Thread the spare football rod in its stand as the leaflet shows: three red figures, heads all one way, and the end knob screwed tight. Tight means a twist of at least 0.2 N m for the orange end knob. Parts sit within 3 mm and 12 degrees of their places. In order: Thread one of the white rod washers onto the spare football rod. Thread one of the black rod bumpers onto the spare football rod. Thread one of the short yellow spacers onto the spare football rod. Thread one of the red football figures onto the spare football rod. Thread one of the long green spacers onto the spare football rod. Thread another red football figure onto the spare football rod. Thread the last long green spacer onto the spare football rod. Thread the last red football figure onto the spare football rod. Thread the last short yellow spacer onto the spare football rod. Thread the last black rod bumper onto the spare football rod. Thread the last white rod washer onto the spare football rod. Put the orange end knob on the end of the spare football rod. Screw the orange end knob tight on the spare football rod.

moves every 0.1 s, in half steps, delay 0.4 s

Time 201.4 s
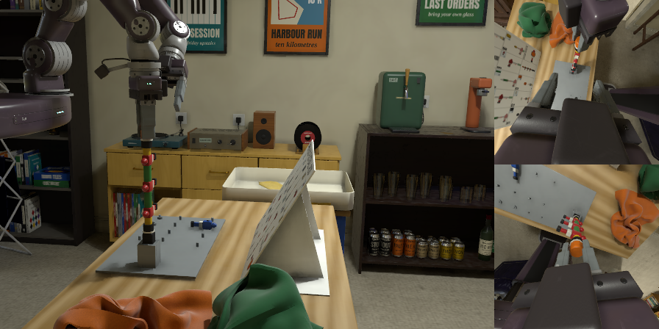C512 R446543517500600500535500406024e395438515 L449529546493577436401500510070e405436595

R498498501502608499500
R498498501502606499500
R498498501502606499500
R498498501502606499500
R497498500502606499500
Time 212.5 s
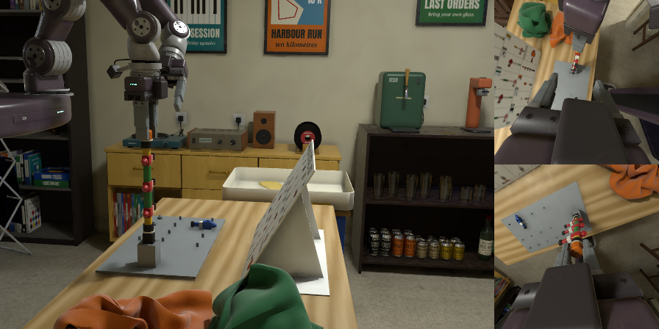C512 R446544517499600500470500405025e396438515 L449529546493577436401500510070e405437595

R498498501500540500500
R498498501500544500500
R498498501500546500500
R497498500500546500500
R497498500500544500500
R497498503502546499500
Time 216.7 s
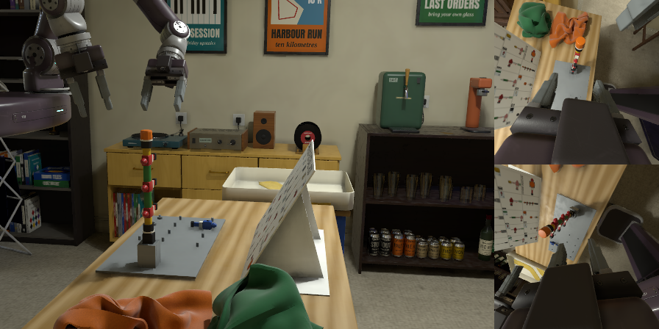C512 R421530511525597506411525461044e360422511 L449529546493577436401500510070e405437595

hold
hold
hold
hold
hold
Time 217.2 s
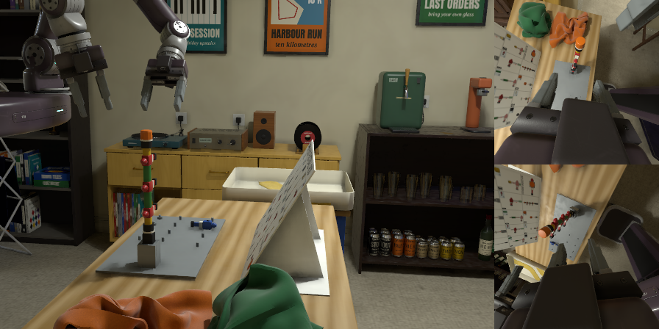C512 R421530511525597506411525461044e360422511 L449529546493577436401500510070e405437595

done
